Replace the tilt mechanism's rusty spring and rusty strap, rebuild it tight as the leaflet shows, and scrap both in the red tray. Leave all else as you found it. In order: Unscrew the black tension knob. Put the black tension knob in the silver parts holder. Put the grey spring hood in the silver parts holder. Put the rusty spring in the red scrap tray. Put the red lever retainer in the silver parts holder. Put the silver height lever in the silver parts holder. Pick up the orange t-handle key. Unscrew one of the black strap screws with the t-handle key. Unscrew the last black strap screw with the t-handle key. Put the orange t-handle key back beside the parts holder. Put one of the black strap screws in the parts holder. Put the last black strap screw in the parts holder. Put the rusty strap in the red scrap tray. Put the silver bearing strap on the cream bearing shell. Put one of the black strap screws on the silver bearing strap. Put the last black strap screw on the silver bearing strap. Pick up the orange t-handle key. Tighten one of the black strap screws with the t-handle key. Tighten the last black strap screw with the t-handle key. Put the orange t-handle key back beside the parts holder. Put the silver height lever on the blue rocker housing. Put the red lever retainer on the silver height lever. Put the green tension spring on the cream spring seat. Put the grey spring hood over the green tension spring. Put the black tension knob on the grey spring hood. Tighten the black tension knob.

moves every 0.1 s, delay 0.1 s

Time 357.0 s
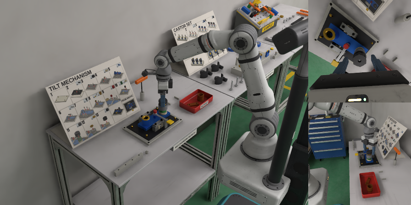C535 R510742604500600500502500600073e588646571

R501454500500500500525
R502451499
R507454497500500500519
R518463492
R529475488
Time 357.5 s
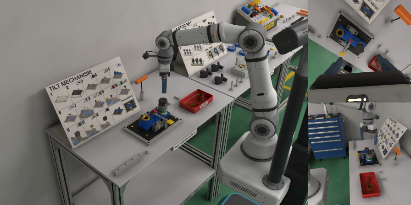C535 R514719603499600500502500600110e598642567

R533487486
R530497488
R519507492
R509513496
R503511499
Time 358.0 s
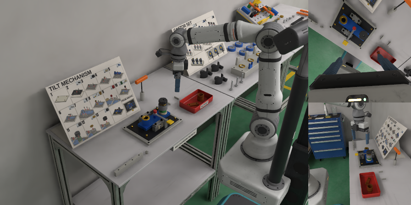C535 R526718598499600500502500600110e610640562

hold
hold
hold
hold
hold
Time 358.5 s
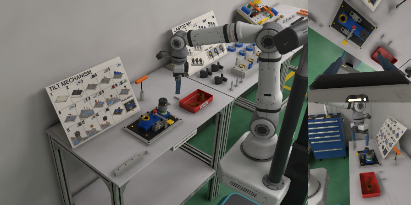C535 R526719598499600500502500600110e610640562

hold
hold
hold
hold
hold
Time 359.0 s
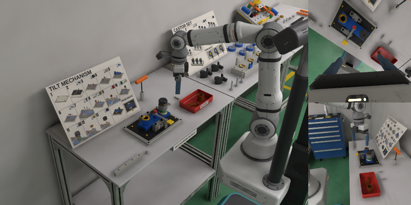C535 R526719598499600500502500600110e610640562

done
